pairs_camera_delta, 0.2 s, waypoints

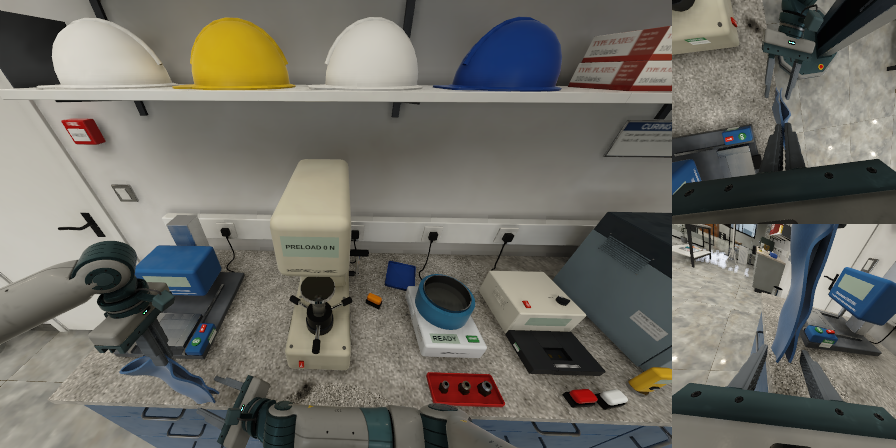R -336 463 606, -86 13 50, 28 -70 66, 60. L -389 299 503, -1 88 48, -3 48 -88, 5. Camera 1659, 0 -83 -56

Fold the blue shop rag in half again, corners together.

R: position x=+0 y=+0 z=+0 grip=-38 | L: position x=+0 y=+0 z=+0 rotation rx=-0.2 ry=+0.0 rz=+0.0 grip=-5
